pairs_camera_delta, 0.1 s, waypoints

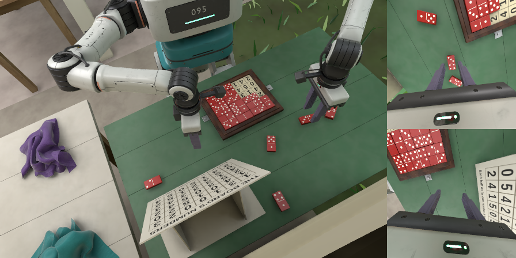R 8 17 814, 12 46 88, 7 88 -47, 69. L 381 -54 825, 12 47 88, -22 -85 48, 41. Base. Camera 1574, -12 -47 -88

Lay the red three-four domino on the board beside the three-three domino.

R: position x=+0 y=+1 z=-1 rotation rx=+0.1 ry=-0.1 rz=-0.3 | L: position x=+0 y=+2 z=+4 rotation rx=+0.2 ry=-0.2 rz=+0.3 | base forward=-1 left=+0 turn_left=+0.0
